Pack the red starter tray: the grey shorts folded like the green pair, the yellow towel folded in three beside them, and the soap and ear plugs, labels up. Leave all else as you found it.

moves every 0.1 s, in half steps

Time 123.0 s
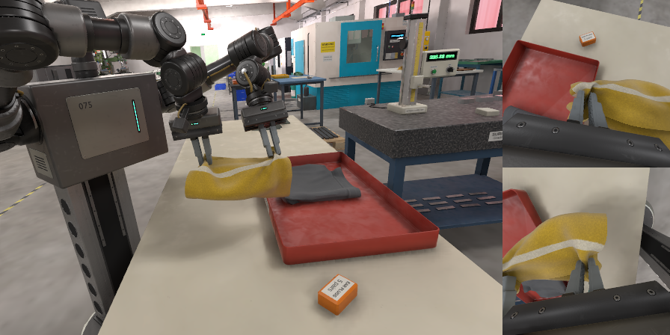C520 R469557428505598521401507492009e414480377 L512556432518584449402511483010e512490526

R486500498500502500500 L489500496 B505500512
R485502496500504500500 L487500489500504500500 B505500515
R480500492500504500500 L482500486499504498500 B506500517
R476498490500504500500 L476498483499504498500 B507500519
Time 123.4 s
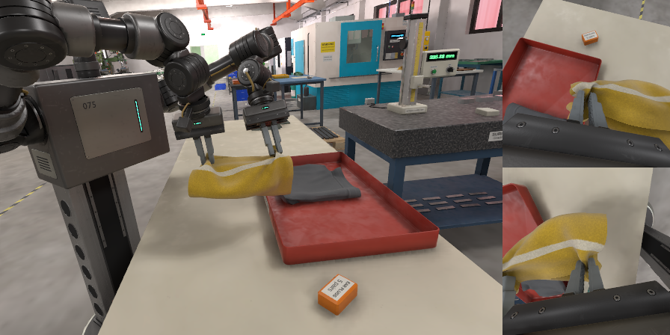C520 R470557430505598521401507490009e418481375 L513556434519584449402511482010e512489529

R472498488501506502500 L474500479500506500500 B508500520
R471500485501506502500 L475500476500506500500 B508500522
R470500483500508500500 L473500472500506500500 B509500523
R468500482498508501500 L470500471501508497500 B509500524
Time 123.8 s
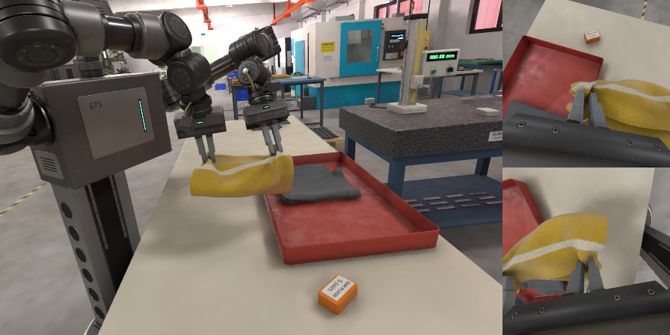C520 R471557431505597522401507489009e425481371 L513556436520584450403511480010e512489530

R465500481498508501500 L470498469499508498500 B509500524
R466500480500508500500 L469498467500508500500 B509500524
R466500480500508500500 L467500465500508500500 B509500524
R466500477501508502500 L468500465500510500500 B509500523
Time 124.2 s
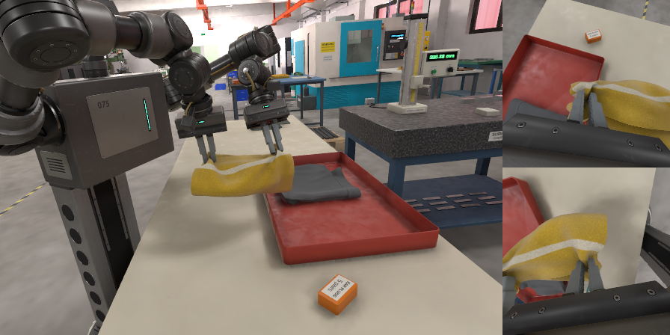C520 R471557432505598521401507488009e432481366 L514556437520584450403511479010e512488531

R467498479501508502500e473494473 L470500463500510500500 B508500522
R468498480500510500500 L472500465499508498500 B508500521
R468500479500508500500 L471500467499508498500 B507500520
R471500480500508500500 L474498470500508500500e494490472 B507500518
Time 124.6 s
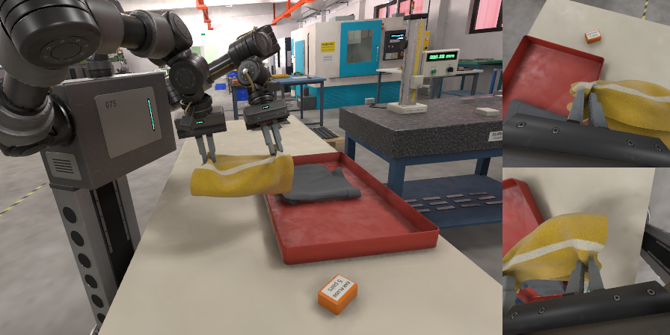C520 R471557431505598522401507489009e437481362 L513556436520584450403512480010e511488530

R475500482501508502500 L479500470500508500500 B506500516
R476498484501506502500 L480498472500506500500 B505500513
R478500483498506501500 L481500475500506500500 B504500511
R483498485 L485498478499504498500 B503500508
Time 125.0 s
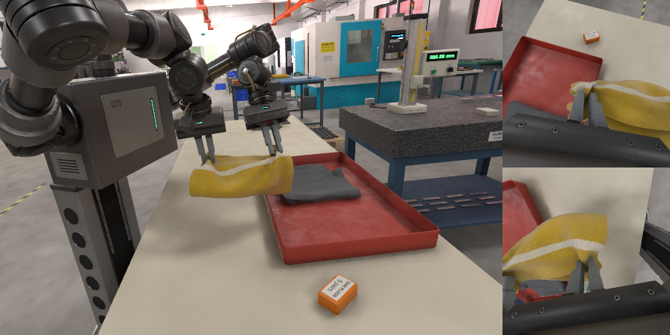C520 R470557430505598522401507490009e440481359 L513556435519584450402511481010e510487529

R487500488500504500500 L489500483499504498500 B502500505
R490500491 L493500486
R493500492501502502500 L495500487500502500500
R495498493500502500500 L497498491
